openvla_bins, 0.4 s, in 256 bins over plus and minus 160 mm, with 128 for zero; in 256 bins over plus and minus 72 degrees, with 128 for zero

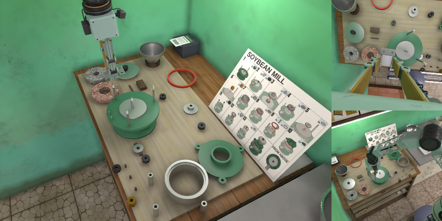R -208 -158 993, 2 67 74, 39 68 -62, 45. Base. Camera 835, 0 -70 -72

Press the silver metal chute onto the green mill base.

109 190 95 127 126 125 46 128 128 128
